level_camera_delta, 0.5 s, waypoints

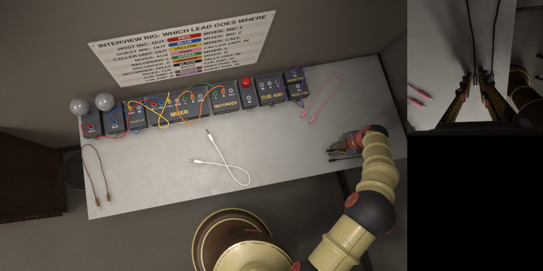R 581 1273 206, -8 100 -2, 15 -1 -99, 18. Base. Camera 1294, -1 98 21, 100 1 0

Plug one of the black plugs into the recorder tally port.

R496502500501500500501 B500500500
